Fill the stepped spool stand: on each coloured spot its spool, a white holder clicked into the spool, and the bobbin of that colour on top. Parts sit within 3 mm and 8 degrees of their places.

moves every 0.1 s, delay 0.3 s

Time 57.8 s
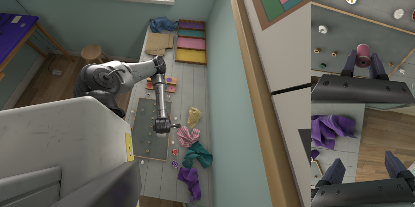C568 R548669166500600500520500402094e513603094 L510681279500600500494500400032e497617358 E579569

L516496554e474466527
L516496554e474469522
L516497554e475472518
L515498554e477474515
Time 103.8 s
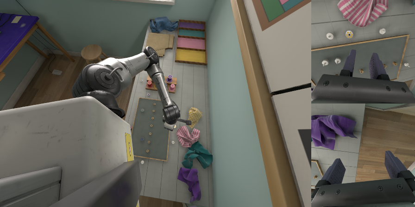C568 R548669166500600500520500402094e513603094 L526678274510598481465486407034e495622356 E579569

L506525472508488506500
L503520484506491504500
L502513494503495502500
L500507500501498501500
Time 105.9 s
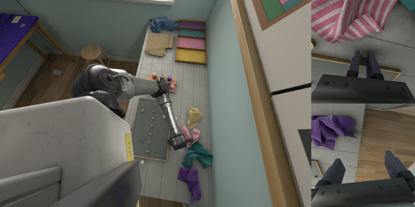C568 R548669166500600500520500402094e513603094 L530700255500600500494500400018e503638330 E579569

L498475512e503488516
L498480514
L499488511
L499495505500500500500
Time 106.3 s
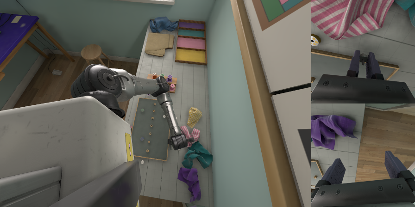C568 R548669166500600500520500402094e513603094 L530693257500600500494500400018e504635334 E579569

hold
hold
hold
L500494506
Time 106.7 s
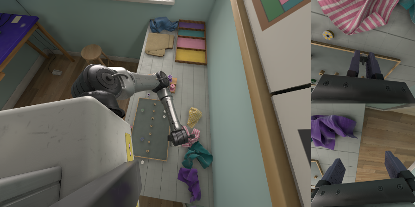C568 R548669166500600500520500402094e513603094 L529688260500600500493500400018e504633337 E579569

L498489514
L496485530
L494485544
L494486553
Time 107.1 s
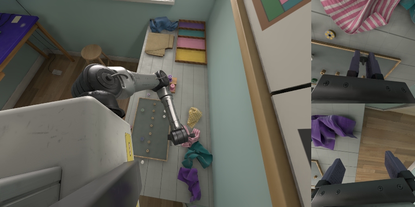C568 R548669166500600500520500402094e513603094 L529686263500600500493500400018e503631340 E579569

L493488556e473469544
L493489556e471466542
L492490556e468465538
L493492556e466465533
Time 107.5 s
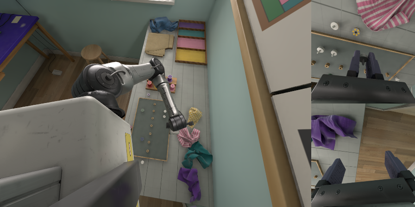C568 R548669166500600500520500402094e513603094 L527680284500600500493500400018e494621357 E579569

L493493556e465465529
L493493556e465464526
L492493556e466464522
L492494556
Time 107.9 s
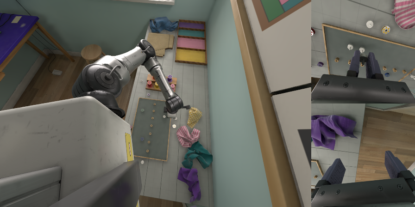C568 R548669166500600500520500402094e513603094 L524676307500600500493500400018e480606372 E579569

L493494556
L493495557
L493495557
L493496557
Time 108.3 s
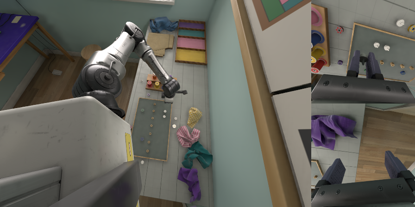C568 R548669166500600500520500402094e513603094 L520673331500600500493500400018e465591380 E579569

L493497557
L493498557
L492499556
L492501554
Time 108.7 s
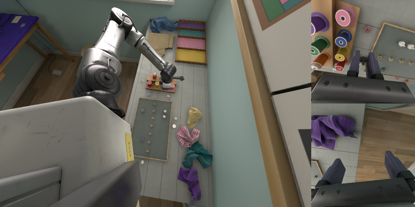C568 R548669166500600500520500402094e513603094 L517672355500600500493500400018e455580382 E579569

L494503548
L496505535
L497506520
L499505508
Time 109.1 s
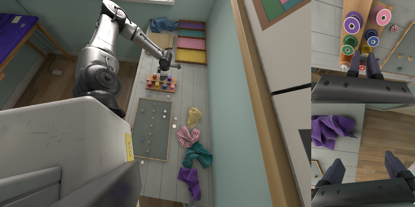C568 R548669166500600500520500402094e513603094 L514672378500600500493500400018e450575383 E579569

L500502502
hold
hold
L499503500
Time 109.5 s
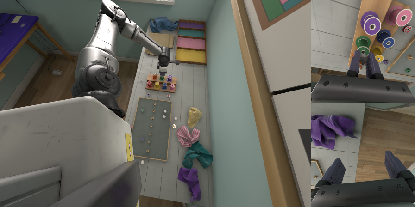C568 R548669166500600500520500402094e513603094 L514674383500600500494500400018e450576383 E579569

L498507500
L499509499
L499509499
L500509500
L500509500
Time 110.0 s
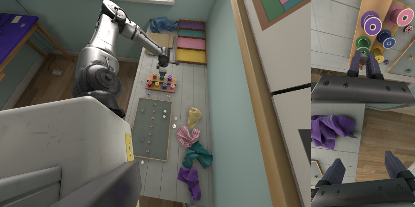C568 R548669166500600500520500402094e513603094 L513676383500600500493500400018e451577382 E579569

L499509500
L499510500
hold
L499505499
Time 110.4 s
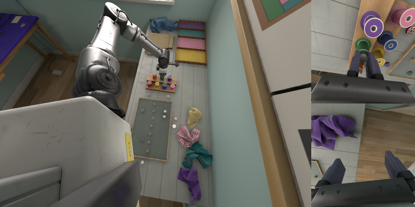C568 R548669166500600500520500402094e513603094 L513678383500600500494500400018e452579382 E579569

L499499499
L499493499
L500492500
hold
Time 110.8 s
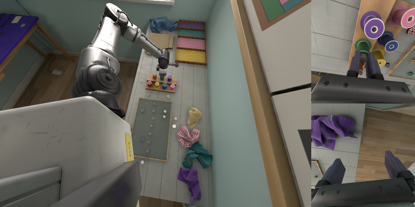C568 R548669166500600500520500402094e513603094 L513679383500600500493500400018e452579382 E579569

hold
L500499500
hold
hold
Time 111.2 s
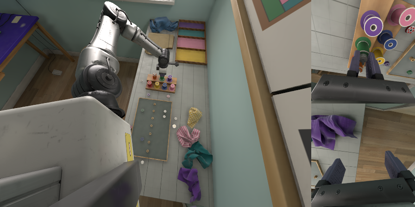C568 R548669166500600500520500402094e513603094 L513677383500600500493500400018e451577382 E579569

hold
L500504500
L500508500500500500516
hold
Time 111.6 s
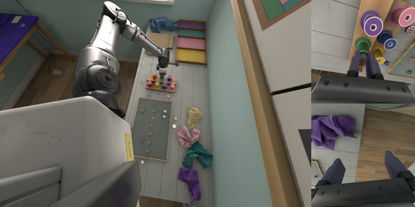C568 R548669166500600500520500402094e513603094 L513677383500600500493500400018e451577382 E579569

hold
L500500500
hold
hold
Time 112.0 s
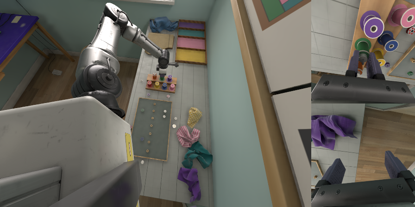C568 R548669166500600500520500402094e513603094 L513679383500600500493500400030e452579382 E579569

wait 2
L500493500
L499485500
L496479501
L489477501
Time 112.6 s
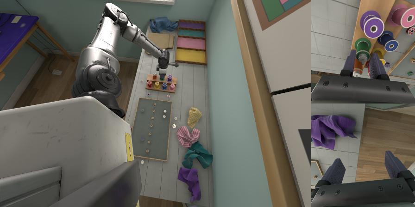C568 R548669166500600500520500402094e513603094 L513678383500600500493500400034e452578382 E579569

L474483500
L459491500
L451499499
L449503500e476477495
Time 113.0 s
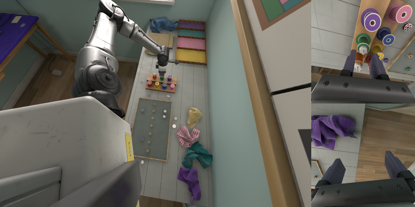C568 R548669166500600500520500402094e513603094 L510670383500600500494500400034e445570382 E579569

L450510500
L452516499
L455524499
L461530500
